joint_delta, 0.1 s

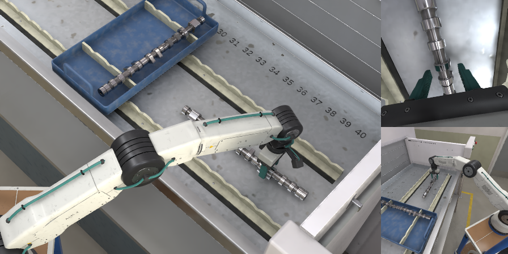R joints -22 54 50 0 76 -117, 976 263 34, 0 0 -100, -66 -75 0, 56. Camera 563 -724 1632, 9 57 -81, 100 -4 9

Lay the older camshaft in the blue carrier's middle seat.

R500503508500488500500
